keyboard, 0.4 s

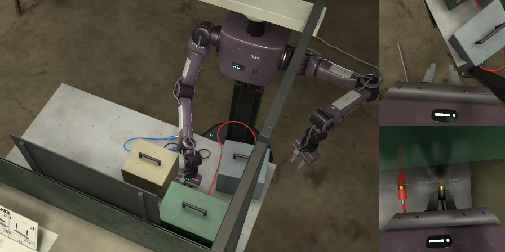R -8 1981 868, -16 91 -37, -92 0 39, 17. L 472 1704 885, -18 98 -11, -56 -1 83, 32. Base. Camera 2046, 0 85 53, 100 0 0

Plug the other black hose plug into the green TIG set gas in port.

R> a2 f1 s5 x17
